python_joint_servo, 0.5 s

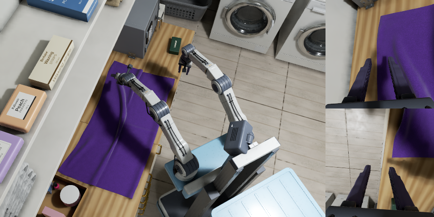R joints -7 46 56 -3 76 52, 841 -131 956, 5 -5 -100, 70 71 0, 40. L joints 7 51 60 2 27 129, 1002 273 945, 67 7 -74, -49 -71 -51, 36. Torso joints 619. Camera -146 737 2822, 38 -29 -88, -48 -87 8
right.servo_j([-0.119, 0.796, 0.981, -0.054, 1.320, 0.909])
right.gripper.move(0.040)
left.servo_j([0.126, 0.894, 1.046, 0.028, 0.463, 2.246])
left.gripper.move(0.036)
torso.move(0.619)

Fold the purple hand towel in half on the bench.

left.servo_j([0.303, 0.589, 1.409, 0.123, 0.735, 1.996])
